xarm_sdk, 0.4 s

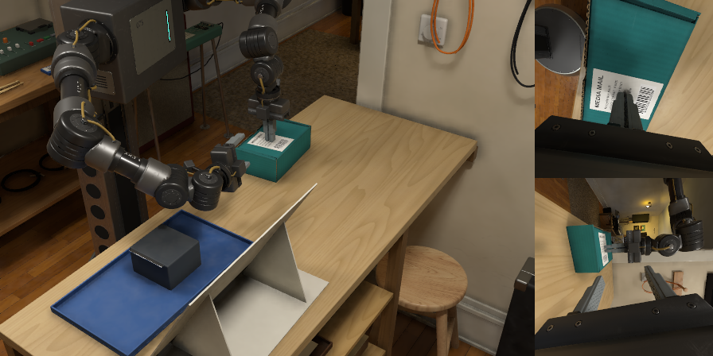R 534 -245 1015, -4 100 -7, -18 6 98, 70. L 519 -36 941, 3 0 -100, 100 -9 3, 3. Base. Camera 1173 -1489 1879, -34 75 -56, 91 41 -1
right.set_servo_cartesian([533.6, -245.4, 1014.8, 93.9, 10.2, -177.2])
right.set_gripper_position(542)
left.set_servo_cartesian([518.8, -36.3, 941.1, 178.1, -0.1, 85.1])
left.set_gripper_position(24)
base.move(0.0, 0.0, 0.0)

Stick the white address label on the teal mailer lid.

right.set_servo_cartesian([533.5, -245.1, 1014.4, 93.9, 10.2, -177.2])
left.set_servo_cartesian([519.3, -35.6, 936.0, 178.1, -0.1, 84.9])
left.set_gripper_position(51)
base.move(-0.3, 0.0, 0.0)
